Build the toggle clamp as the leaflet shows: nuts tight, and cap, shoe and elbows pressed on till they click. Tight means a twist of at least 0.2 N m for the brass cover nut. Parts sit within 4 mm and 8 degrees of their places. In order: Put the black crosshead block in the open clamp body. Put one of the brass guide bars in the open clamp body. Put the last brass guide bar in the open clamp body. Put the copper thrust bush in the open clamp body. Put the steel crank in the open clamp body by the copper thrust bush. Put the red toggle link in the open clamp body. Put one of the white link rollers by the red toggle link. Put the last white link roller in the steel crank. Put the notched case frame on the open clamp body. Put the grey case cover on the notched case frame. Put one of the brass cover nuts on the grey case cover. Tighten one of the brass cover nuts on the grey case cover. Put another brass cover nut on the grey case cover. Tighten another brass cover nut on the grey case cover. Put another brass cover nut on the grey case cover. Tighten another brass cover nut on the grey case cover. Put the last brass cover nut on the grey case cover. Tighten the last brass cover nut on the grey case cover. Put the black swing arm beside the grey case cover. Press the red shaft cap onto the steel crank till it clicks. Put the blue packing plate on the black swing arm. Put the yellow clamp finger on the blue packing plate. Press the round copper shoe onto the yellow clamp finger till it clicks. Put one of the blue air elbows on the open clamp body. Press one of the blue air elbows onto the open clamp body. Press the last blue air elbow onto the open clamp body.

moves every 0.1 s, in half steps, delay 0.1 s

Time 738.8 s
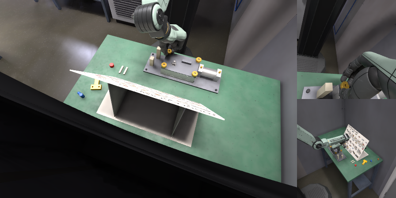C566 R523626367502600502581497559015t519539648i531572650m508573649r486552568e527549422

R502498501500536500500
R502498501500536500500
R502498501500538500500
R502498501500538500500
R502498501498536499500
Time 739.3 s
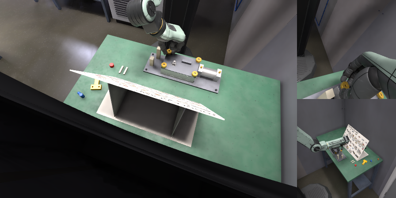C566 R523626367502600502596498529015t518539648i531572650m508573649r486552568e527552430

R502498501498536499500
R502496501500538500500
R500498500500538500500
R500498500498536499500
R500498500497536500500
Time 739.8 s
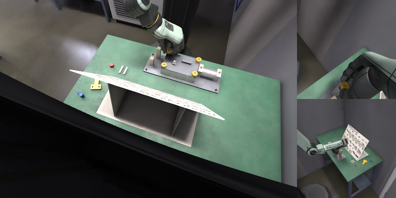C566 R523626368503600501600497494015t518539648i531572650m508574649r486552568e528557440

R500498500499538502500
R500498500500538500500t504523493
R500498500500536500500
R500498500500536500500
R500498500499538502500t504519494i498491497m500492497
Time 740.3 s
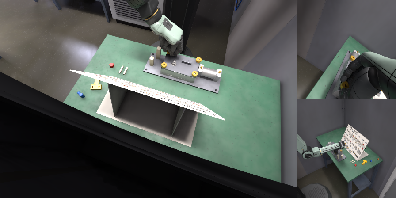C566 R523626368503600500591497459015t519539649i531572650m508574649r486552568e532560450

R500498500499538502500t503516495i498492497m500493497
R502498501497536500500
R502498501498536499500
R502498501500536500500t502516495
R500498500500536500500
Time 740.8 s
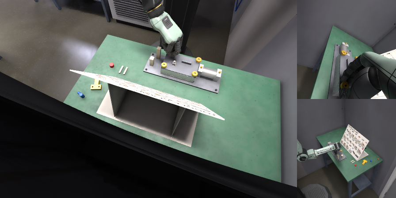C566 R524626368503600499573497432016t519539649i531573650m508574649r486552568e538563461

R500498500499538502500
R500498503499538502500
R500498503499536502500
R500498500500536500500t502517495
R500498500500536500500t503519494i498490497m500491497
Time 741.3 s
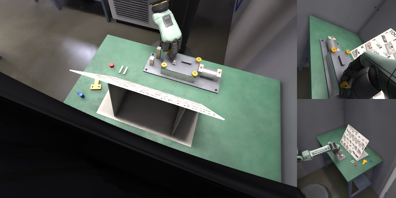C566 R524626368502600498544498410016t519539649i531573650m508574649r486552568e543563471

R500498500499536502500t503520493i498489496m500491496
R499498502499538502500t503521493m499490496
R499498502500538500500
R500498500500536500500t503522492i498488496
R500498500499536502500
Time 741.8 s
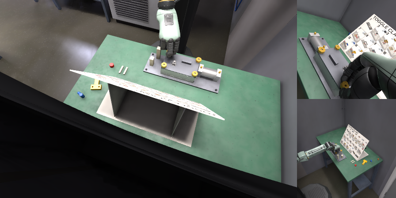C566 R525626368501600498506498400016t520539648i531573650m508574649r486552568e546563479

R499498502499536502500
R499498502500538500500
R500498500500538500500
R500498500500536500500t501521493i498487496
R499498502500536500500
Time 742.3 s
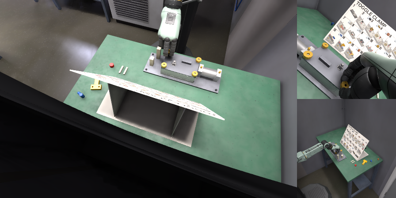C566 R525626368500600498471498404015t520540648i531573650m508574649r486552568e546563483

R500498500500538500500
R500498500500538500500
R499498502500536500500
R499498502502536501500
R499498502502538501500
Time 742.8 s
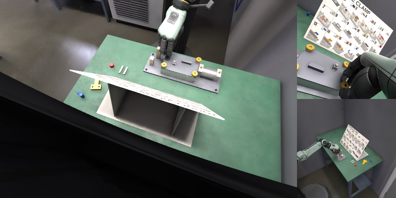C566 R526626367499600497439497420015t519539648i532573650m508574649r486552568e544563481

R499498502500538500500
R499498502501538498500
R499498502503538500500
R499500502502536501500
R499500502500536500500
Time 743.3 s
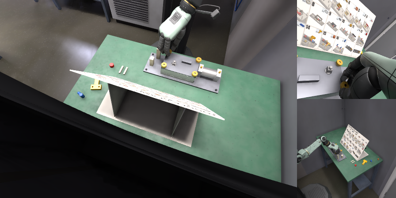C566 R526626367498600498415497447015t519539648i532573650m508574649r486552568e544563473

R500498503501536498500
R499498502503538500500
R499498502503538500500
R500498503503536500500
R500498503501536498500
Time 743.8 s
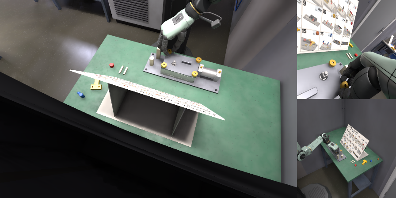C566 R526626366497600498402497481015t519539649i532572650m508574649r486552568e545563463

R500498503501538498500
R500500503503538500500
R500500503502536501500
R500498503500536500500
R500498503501536498500
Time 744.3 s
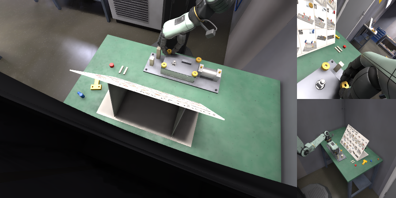C566 R525626366497600499401497513015t519539649i532572650m508573649r486552568e547561451

R498498503501536498500
R499498504501538498500
R500498503501536498500
R500498503503522500500
hold
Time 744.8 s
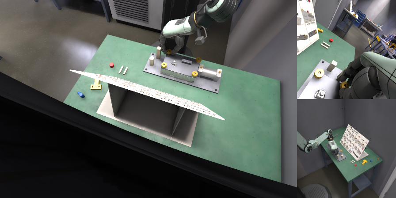C566 R525626365497600500413498550015t519539649i532572650m508573649r486552568e547558440

hold
R499498504500514497500
R500498503500528497500
R500500503501520498500
hold
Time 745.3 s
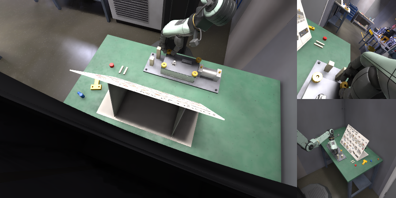C566 R525626365497600500421498561015t519539649i532572650m508573649r486552568e547556435

R502498504500502500500
hold
hold
Rt501517495i497491497m500493497
Rt500506499i499497499m500497499
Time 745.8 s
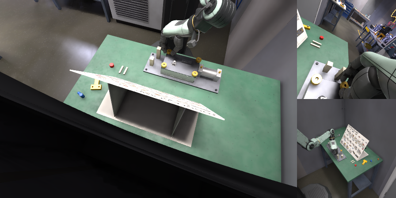C566 R525626365497600501423497564015t519539649i532572650m508573649r486552568e547556434

Rt500499500i501500500m500501500
Ri501501500
Rm500501500
Rt500500499i499501500m500501500
Rt500498500i499503500m500503500
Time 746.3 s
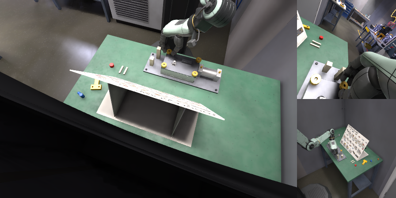C566 R525626366497600501423497564019t520536649i532574650m508574649r486552568e547556434

Rt500498500
Rt500498500m500501500
Rt500499500i500502500r500498504
Ri500501500m500501500r500497508
Rr500497508
Rt500501500r500499506
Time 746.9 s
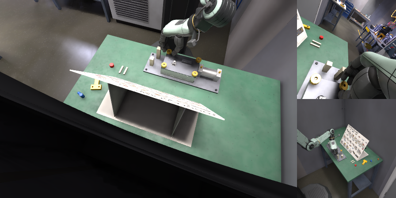C566 R525626366497600501423498564025t519534649i531578650m508577649r486551570e547556434

Rr500499504
Rr500500503
R500500500500496500500
R499496502500484500500
R499494502500470500500
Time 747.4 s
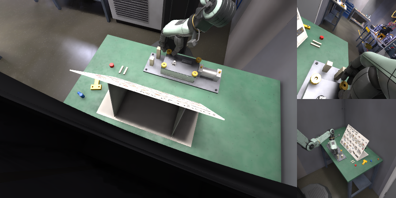C566 R525626366498600501423498564025t519535649i531578650m508578650r486548579e547556435

R499494502500464500500
R500492500500462500500
R500496500500462500500
R502500501499464502500
R502500501499464502500
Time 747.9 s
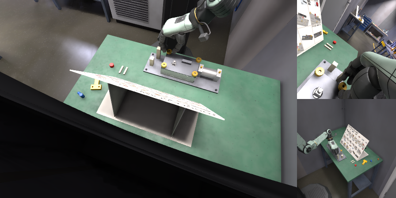C566 R525624366498600501407498537025t519535649i531578650m508578650r486549579e547560445

R500500500500464500500
R499500502500464500500
R499500502498464499500
R500500500497462500500
R502500501499462502500
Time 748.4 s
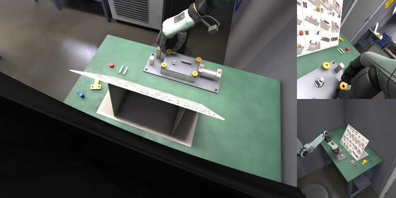C566 R525624366498600500400498499025t519535649i531578650m508578650r486549579e546562456

R500500503500464500500
R499500502498464499500
R499500502498464499500
R500500500498464499500
R500500500499464502500
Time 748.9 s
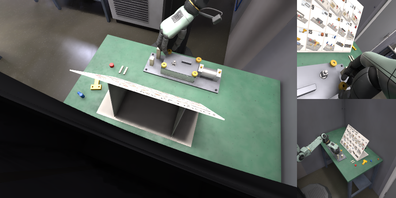C566 R526624367498600499407498464025t519535649i531578650m508578650r486549579e544563468

R499502502499464502500
R499502502498464499500
R502500501498464499500
R500500500500462500500
R499500502500462500500
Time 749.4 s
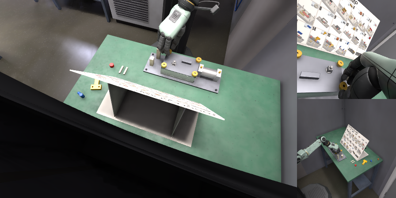C566 R526625367498600498425497433025t519535649i531578650m508578650r486549579e544563477

R499500502498464499500
R500500500498464499500
R498498499500464500500
R499500502500464500500
R499500502498464499500
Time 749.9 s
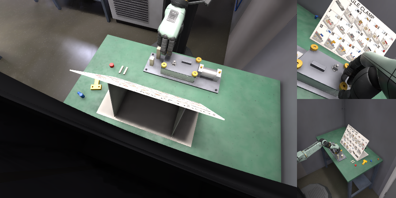C566 R525624367499600498454498411025t519535649i531578650m508578650r486549579e545563482

R499500502498464499500
R499500502500462500500
R498500499500462500500
R498500499500464500500
R499500502500464500500
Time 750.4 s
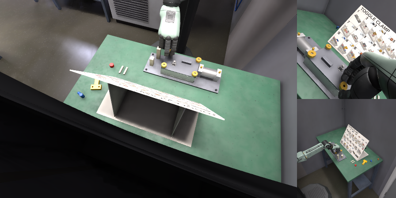C566 R525624368500600497488497401025t519535649i531578650m508578650r486549579e547563482

R499500502500464500500
R498500499500464500500
R498500499500462500500
R498500499501462498500
R498500499501464498500
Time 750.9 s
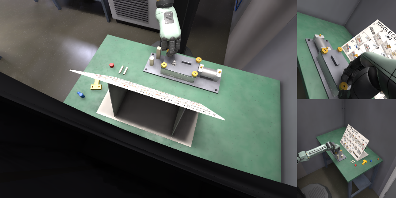C566 R525625368501600497524497403025t519535649i531578650m508578650r486549579e545563476

R500500500500464500500
R500500500500464500500
R500500500503464500500
R500500500503462500500
R498500499500462500500
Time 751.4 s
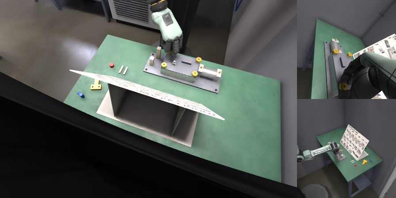C566 R524624368502600498553497415024t519535649i531578650m508578650r486549579e541563467

R498500499500464500500
R500500500501464498500
R498498499501464498500
R498498499500464500500
R498500499502464501500
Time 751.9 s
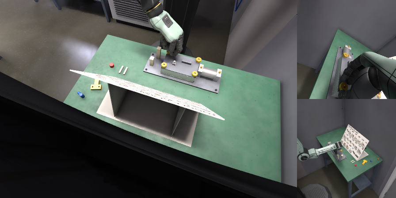C566 R524624368503600499582497443025t519535649i531578650m508578650r486549579e535562457

R501502498503462500500
R501500498501462498500
R498498499500464500500
R498498499500464500500
R500500500500464500500
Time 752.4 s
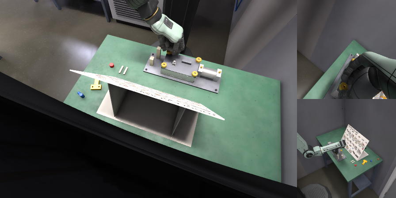C566 R523625368503600500597497476024t519535649i531578650m508578650r486549579e530559446

R500500500502464501500
R501500498502464501500
R501500498500464500500
R500500500500464500500
R500500500500464500500
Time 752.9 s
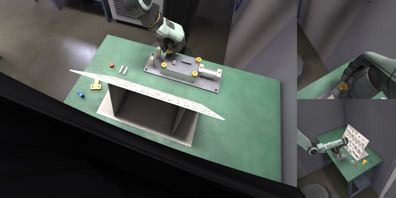C566 R523625367502600500599498511024t519535649i531578650m508578650r486549579e527555436

R500502500503462500500
R501502498503462500500
R500504497500466500500
R501502498500480500500
R500500500
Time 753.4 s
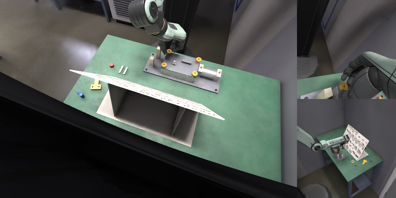C566 R523625367502600502589497545024t519535649i531578650m508578650r486549579e527551426

hold
hold
hold
hold
hold
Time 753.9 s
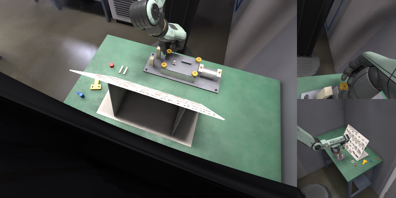C566 R523625367502600502588497547024t519535649i531578650m508578650r486549579e527550425

R500502500
hold
hold
hold
R500502500500484500500
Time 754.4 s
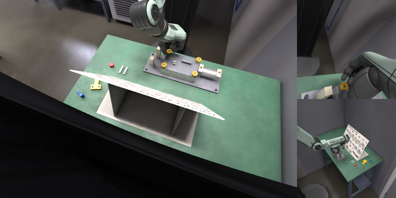C566 R523626367502600502588497547024t519535649i531578650m508578650r486549579e527550425

R500504500500470500500
R501502498500478500500
hold
hold
hold
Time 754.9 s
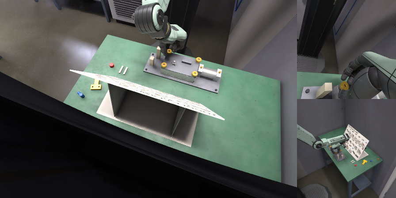C566 R523626367502600502580497560024t519535649i531578650m508578650r486549579e527548422

hold
Rt500502500i500497500m500499500
Rt500505500i500494500m500496500
R498500499t500505500i500494500
Rt500500499i500493500m501496501
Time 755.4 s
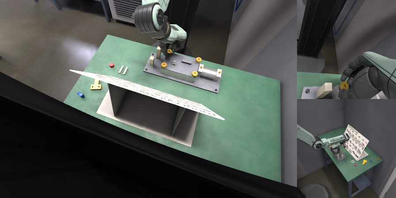C566 R523626366502600502580497559019t520537649i531574650m508576650r486549579e527548422

Rt500501499i499498499m501500500
Rt501510497i498495498m500496498r500500499
Rt502519495i498492497m499493496r500500496
Rt502524493i498488496m499490496
Rr500500496
Rt502521493m500490496r500500497
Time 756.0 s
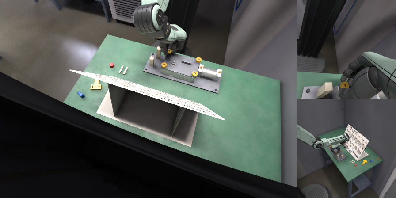C566 R523626366502600502580497559015t520540648i531572650m508574649r486549576e527548422

Rr500500497
Rr500501497
hold
Rr500501497
hold
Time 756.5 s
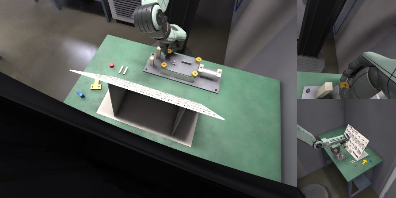C566 R523626366502600502580497559014t520540648i531572650m508574649r486549572e527548422

R500498503r500501497
hold
hold
hold
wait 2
R502498501500516500500
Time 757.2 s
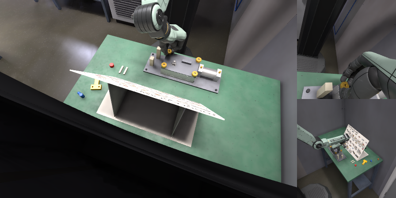C566 R523626366502600502580497559014t520540648i531572650m508574649r486551568e527549422

R500498503500532500500
R500498503500536500500
R500498503500536500500
R502498501500538500500
R502498501500538500500
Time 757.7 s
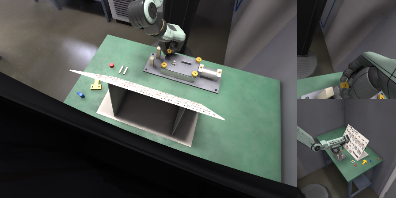C566 R523626367502600502593497537014t518540648i531571650m508574649r486551568e526552428

R500498503500538500500
R502498501500536500500
R502498501498536499500
R500498500498538499500t505521493m499490495r500501499
R500498500499538502500
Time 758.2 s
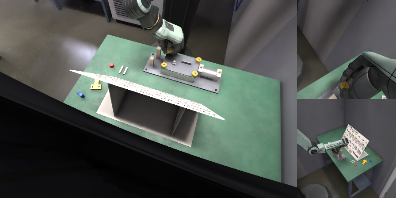C566 R523626367503600501600497501014t518540648i531571650m508574649r486551568e528556438

R500498500499536502500
R500498500500536500500
R500498500500536500500
R499498502498538499500
R500498503497538500500
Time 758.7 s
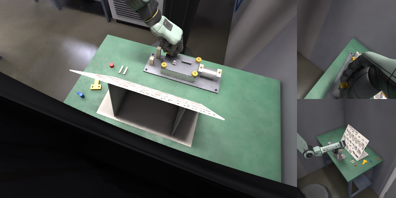C566 R523626368503600501594498466013t519540648i531571650m507573649r486552567e531560448

R502498501499536502500
R500498500500536500500
R500498500500536500500
R500498500499536502500
R500498500499538502500
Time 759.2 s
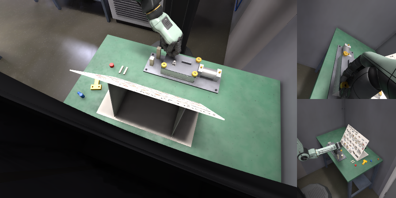C566 R524626368503600500576498435013t519540648i531572650m507573649r486552567e537562459

R500498500498538499500
R500498500498536499500
R500498500499536502500
R500498500499536502500
R500498500499536502500
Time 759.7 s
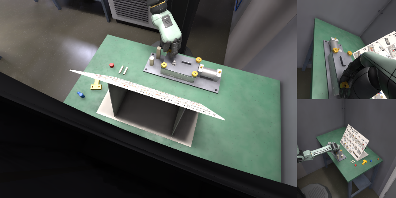C566 R524626368503600499551497414013t519540648i531572650m507573649r486552567e542563469

R499498502499538502500
R499498502500538500500t505521493i497487495m500492497
R500498500500536500500
R500498500499536502500
R500498500499536502500
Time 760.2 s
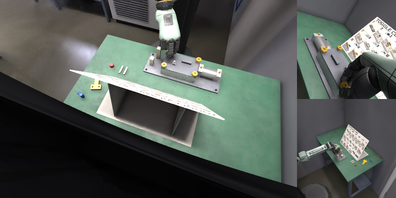C566 R525626368501600498514498401013t520540648i531572650m507573649r486552567e546563477

R500498500500536500500
R500498500500538500500
R500500500499538502500
R500500500499536502500
R499498502500536500500t502521493
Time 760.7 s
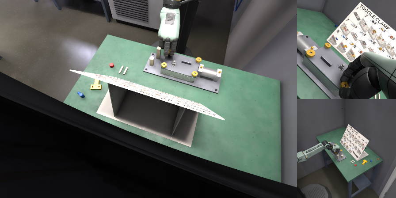C566 R525626368500600497478498402013t521540648i531572650m507572649r486552567e546563482

R500498500500538500500
R500500500500538500500
R499498502500538500500
R499498502500536500500
R497500500500536500500
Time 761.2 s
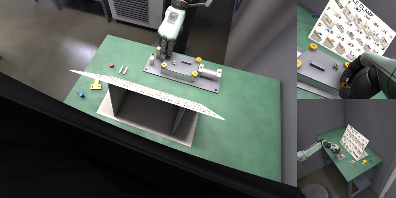C566 R525626367499600497445497417013t520540648i531572650m507572649r486552567e545563482

R497500500500538500500
R499498502502538501500
R499498502503536500500
R497500500501538498500
R499498502500538500500
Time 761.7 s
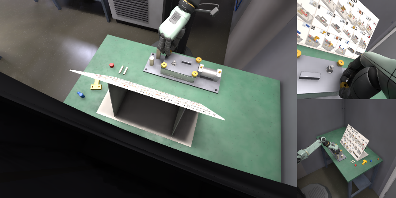C566 R526626367498600497419497441013t520540648i531572650m507572649r486552567e544563475

R499498502503536500500
R497500500503536500500
R499500502503538500500
R499498502503538500500
R499500502501538498500
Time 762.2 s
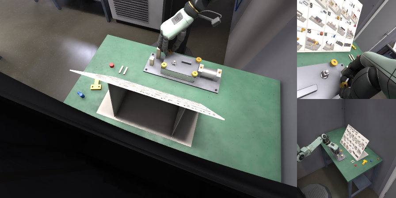C566 R526626366498600498405497470013t520540649i531572650m507572649r486552567e545563465

R499500502500536500500
R499498502502536501500
R499500502503538500500
R499500502501538498500
R498500503501536498500
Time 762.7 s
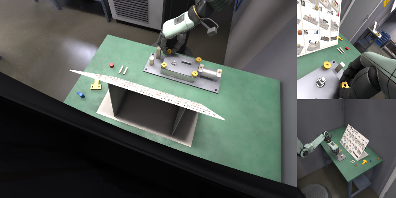C566 R525626366497600499400497505013t520540649i531572650m507572649r486552567e546562453

R498500503503536500500
R499498502503538500500
R499498502501538498500
R498498503501534498500t502521493m501494498
R498498503501520498500
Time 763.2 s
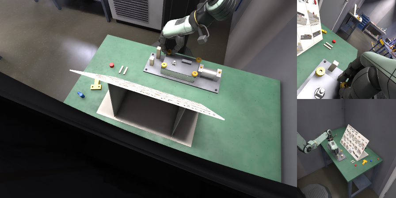C566 R525626365497600500410498544013t520540649i531571650m507572649r486552567e547559442

hold
R499500504502502501500
hold
hold
R498500503501514498500
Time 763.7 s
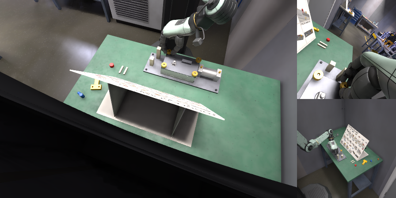C566 R525626365497600501415497552014t519540649i531571650m508572649r486552567e547557438

R498500503501528498500
R498500503501520498500
hold
R499498504500502500500
hold
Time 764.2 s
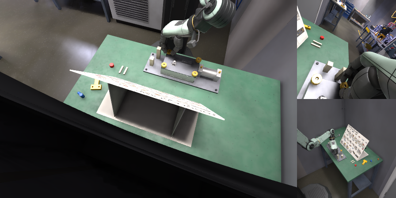C566 R525626365497600501423497563014t519539649i531571650m508573649r486552567e547556434

hold
Rt503517495i498491497m500495498
Rt501506498i499497499m500498499
Rt500499500i500501500m500501500
R500500503
Ri500501500m500501500
Rt500501500i500501500m500501500
